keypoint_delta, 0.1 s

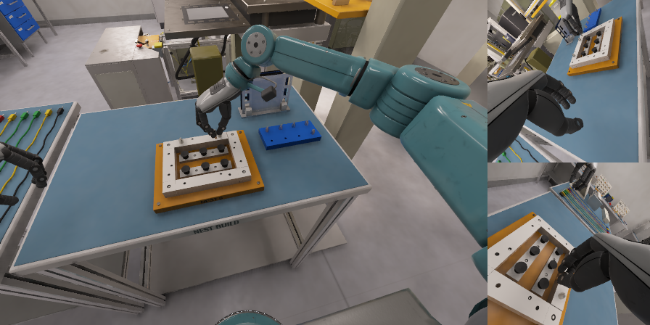R -75 348 400, -6 100 1, -98 -5 -18, 2, tips 15 37 125, 24 52 125, 6 56 126. L -397 308 196, 2 100 3, -52 4 -85, 29, tips 15 -25 124, 23 -69 125, 6 -69 126. Base. Head -14 50. Camera 444, 0 76 64, 100 0 0

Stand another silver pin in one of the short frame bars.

R438501483492499502501499502t498508498i499499499m500493497 L500500500498500496502499504t500500500i500500500m500500500 B500500500
